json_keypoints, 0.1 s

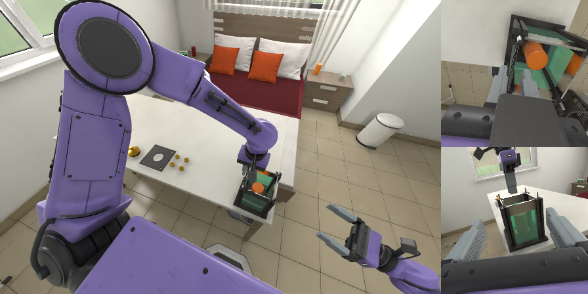R 356 -227 189, 28 96 4, 96 -28 0, 94. L 423 43 189, 0 0 -100, -2 -100 0, 24. Base. Camera 120 30 689, 58 25 -77, 39 -92 0
{"right": {"points": [323.1, -342.7, 184.2, 301.5, -211.7, 188.6, 411.0, -243.3, 188.6]}, "left": {"points": [423.2, 43.0, 308.5, 422.8, 20.9, 188.6, 423.8, 64.5, 188.5]}, "base": [0.0, 0.0, 0.000]}

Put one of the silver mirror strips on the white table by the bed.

{"right": {"points": [322.9, -342.8, 184.2, 301.3, -211.8, 188.6, 410.9, -243.3, 188.7]}, "left": {"points": [422.5, 44.7, 304.8, 422.1, 24.1, 184.9, 423.0, 64.7, 184.8]}, "base": [0.2, -0.2, 0.000]}
